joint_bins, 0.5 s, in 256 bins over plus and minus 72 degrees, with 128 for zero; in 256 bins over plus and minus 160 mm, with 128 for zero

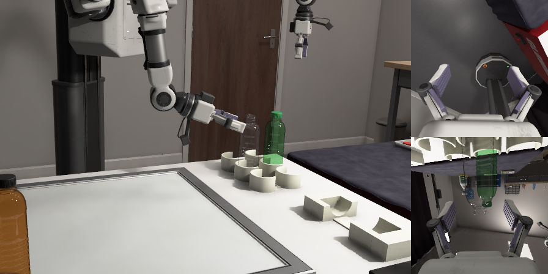R joints 108 33 104 120 -61 -5, 620 -329 155, 82 46 -34, -49 87 0, 82. L joints 125 0 68 0 -57 0, 680 247 296, 0 0 -100, 0 -100 0, 96. Torso joints 708. Camera 969 -1560 444, -33 91 -25, 94 35 4

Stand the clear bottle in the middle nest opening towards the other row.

154 158 147 115 153 114 255 128 128 127 128 128 128 255 128
